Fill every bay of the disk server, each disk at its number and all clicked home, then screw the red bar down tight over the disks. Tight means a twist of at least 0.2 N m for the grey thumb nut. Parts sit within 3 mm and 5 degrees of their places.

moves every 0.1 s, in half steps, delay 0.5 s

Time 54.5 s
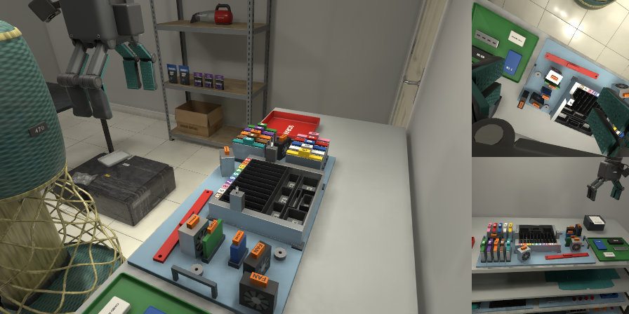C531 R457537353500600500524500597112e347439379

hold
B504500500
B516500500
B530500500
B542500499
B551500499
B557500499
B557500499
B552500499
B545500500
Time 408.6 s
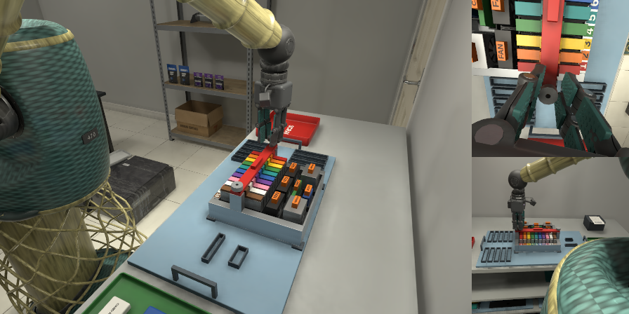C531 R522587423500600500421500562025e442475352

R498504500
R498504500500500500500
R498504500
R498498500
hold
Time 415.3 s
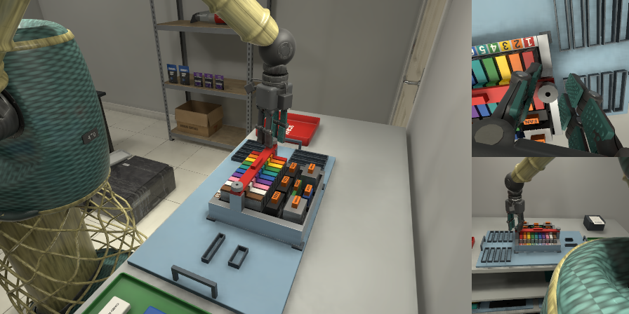C531 R523589426500600500574500568036e432460394

R500500498500414500500e520520431
R500500500500416500500e519522435
R500500502500424500500e517524444
R500500502500454500500e510516467
hold
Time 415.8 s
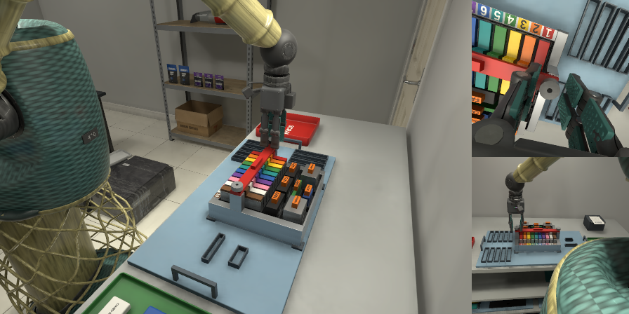C531 R524590426500600500533501594036e435462385

R499498502500498500500
R498500500500500500464
hold
hold
hold
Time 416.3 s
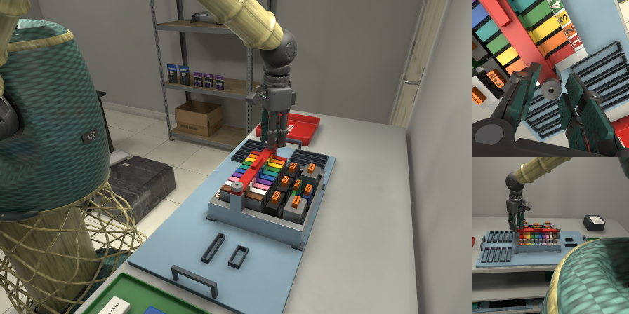C531 R524590425500600499473501596036e440468369

hold
hold
hold
hold
hold
hold
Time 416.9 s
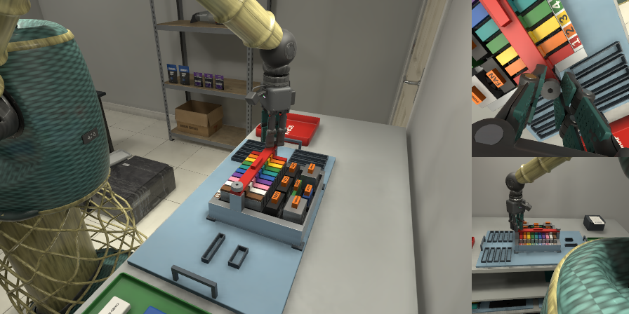C531 R524590425500600499472501596023e440468369

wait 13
R500500500500508500500
R500500500500520500500
R500500502500528500500
R500500502500530500500
R500500502500530500500
R500500500500530500500
R498500500500530500500
R498500500500530500500
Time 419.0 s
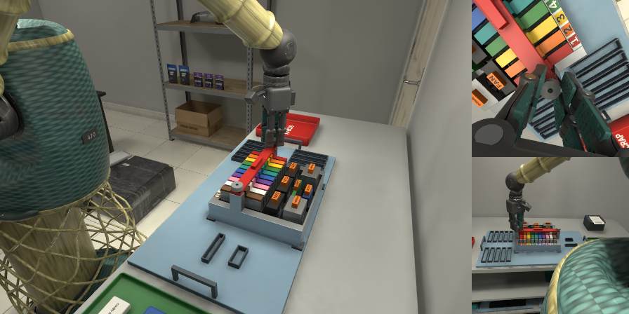C531 R524590425500600499480501598022e439467371

R498500500500530500500
R498500500500530500500
R500500502500530500500
R500500502500530500500
R500500502500530500500
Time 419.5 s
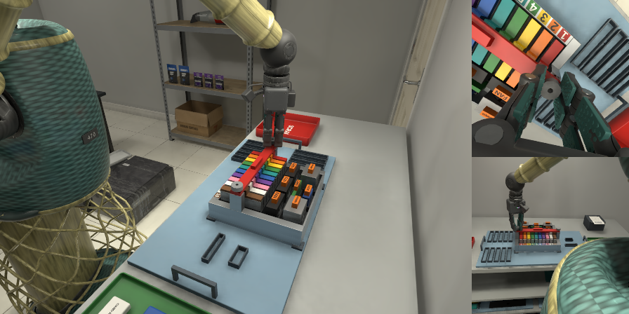C531 R524590425500600499511501599022e437464379

R500498500500530498500
R498498500500530498500
R500500500500530500500
R500498500500530500500
R500498502500530498500
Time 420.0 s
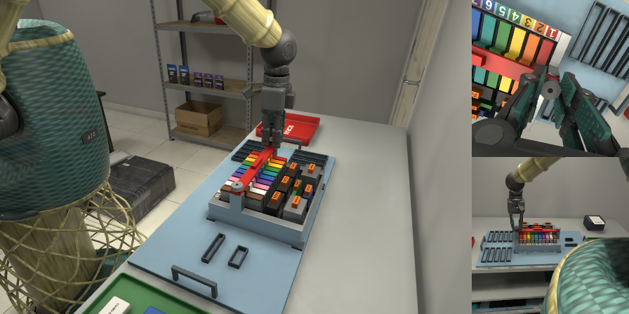C531 R524590425499600499536501593022e436462384

R500498502500524498500
R500498500500512500500
hold
hold
R500500500500500500515
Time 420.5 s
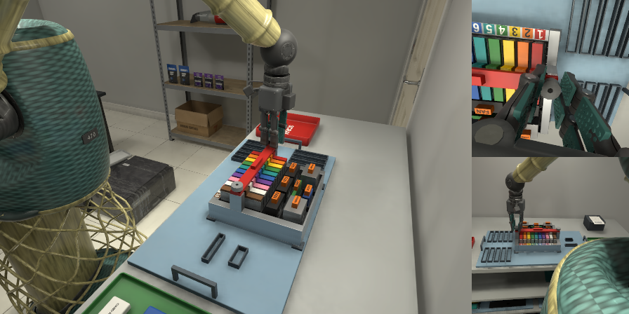C531 R524590425499600500561501579022e434461391

R500500500500500500513
hold
hold
hold
hold
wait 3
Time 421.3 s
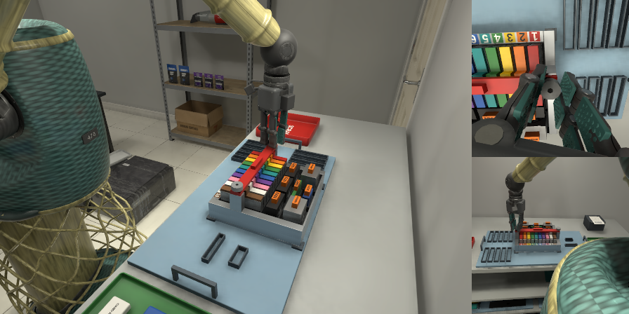C531 R524590425499600499570501572022e433461394

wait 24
Re504502483
Re513508451
Re518514432
Re521518427
Re522522424
Re522528424
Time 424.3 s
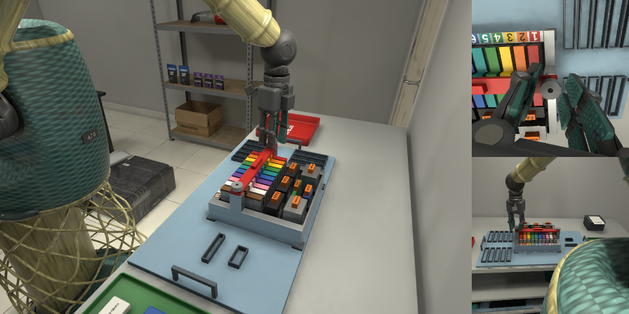C531 R524590425499600499570501572035e433461394

Re522532424
Re523536428
Re523540428
Re524546430
Re524550432
